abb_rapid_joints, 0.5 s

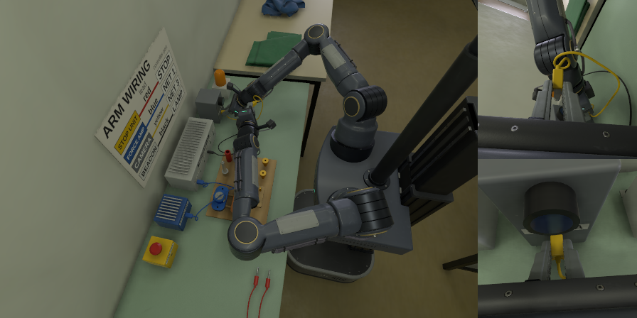R joints 52 66 56 100 49 -42 71, 619 -285 45, 70 0 -71, 0 -100 0, 15. L joints 23 77 68 103 -60 10 77, 462 -171 223, 14 -96 -24, -28 19 -94, 13. Torso joints 505. Base. Camera 288 509 982, 19 -49 -85, -97 -23 -8
T_ROB_R: MoveAbsJ [52.1,65.8,56.3,100.2,48.8,-41.5,70.5], vmax, fine, tool0;
T_ROB_R: g_MoveTo 14.8;
T_ROB_L: MoveAbsJ [23.0,77.4,67.6,103.4,-60.4,9.8,77.4], vmax, fine, tool0;
T_ROB_L: g_MoveTo 12.9;
Set_torso [505.3];
Set_base [0.0,0.0,0.0];

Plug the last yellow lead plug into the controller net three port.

T_ROB_R: MoveAbsJ [53.2,65.9,56.5,101.6,46.6,-41.6,71.9], vmax, fine, tool0;
T_ROB_R: g_MoveTo 0.0;
T_ROB_L: MoveAbsJ [22.9,77.1,67.4,103.6,-60.4,9.5,77.7], vmax, fine, tool0;
T_ROB_L: g_MoveTo 0.0;
Set_base [0.8,0.0,0.1];
